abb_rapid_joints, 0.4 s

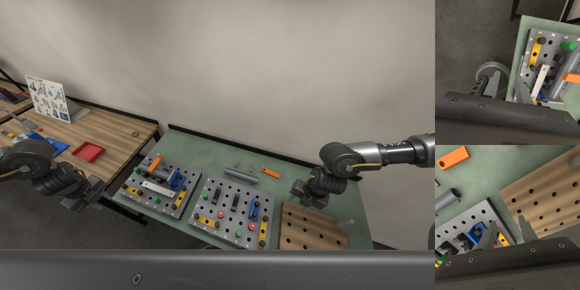R joints 87 53 -124 133 -63 -26 20, 322 -335 188, 0 0 -100, -58 -82 0, 46. L joints 88 78 -112 130 -71 -16 25, 310 449 227, 0 0 -100, 91 -42 0, 32. Torso joints 940. Base. Head 0 51. Camera 127 -1 810, 63 0 -78, 0 -100 0
T_ROB_R: MoveAbsJ [86.8,53.3,-123.9,133.4,-62.8,-25.6,19.7], vmax, fine, tool0;
T_ROB_R: g_MoveTo 46.0;
T_ROB_L: MoveAbsJ [87.9,78.2,-112.3,130.3,-71.1,-15.8,24.7], vmax, fine, tool0;
T_ROB_L: g_MoveTo 31.9;
Set_torso [940.3];
Set_base [0.0,0.0,0.0];
Set_head [0.1,51.1];

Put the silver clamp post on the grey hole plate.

T_ROB_R: MoveAbsJ [88.9,77.7,-121.9,129.4,-63.5,-20.4,-7.7], vmax, fine, tool0;
T_ROB_L: MoveAbsJ [87.8,78.1,-112.3,130.2,-70.9,-15.9,24.7], vmax, fine, tool0;
Set_torso [941.4];
Set_base [0.2,0.0,0.0];
